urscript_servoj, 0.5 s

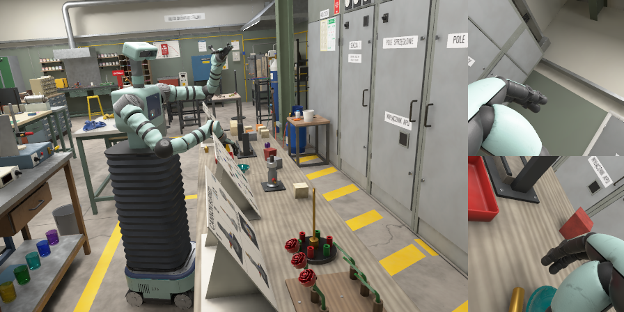R joints 43 33 -42 96 69 -77 28, 498 -69 87, 0 0 -100, 70 72 0, 68, tips 13 -1 104, 20 80 105, 6 79 105. L joints 70 48 -19 102 -95 34 -116, 477 47 641, -18 -98 9, -93 15 -33, 81, tips 13 10 103, 20 -89 104, 5 -89 105. Torso joints 342. Base. Camera 821 -1763 629, -17 94 -30, 99 15 -8
servoj([0.7458, 0.5681, -0.7319, 1.6820, 1.2039, -1.3431, 0.4968]) # right
rq_move(40) # right
set_thumb([0.013, -0.001, 0.104]) # right
set_index([0.020, 0.080, 0.105]) # right
set_middle([0.006, 0.079, 0.105]) # right
servoj([1.2157, 0.8379, -0.3341, 1.7793, -1.6512, 0.6019, -2.0187]) # left
rq_move(0) # left
set_thumb([0.013, 0.010, 0.103]) # left
set_index([0.020, -0.089, 0.104]) # left
set_middle([0.005, -0.089, 0.105]) # left
set_torso([0.342])
set_base([0.000, 0.000, 0.0000])

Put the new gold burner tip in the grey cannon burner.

servoj([0.7457, 0.5659, -0.7970, 1.5992, 1.1893, -1.1839, 0.0425]) # right
rq_move(41) # right
set_thumb([0.013, 0.000, 0.104]) # right
servoj([1.2153, 0.8377, -0.3336, 1.7789, -1.6499, 0.6021, -2.0203]) # left
set_base([0.000, 0.000, 0.0001])
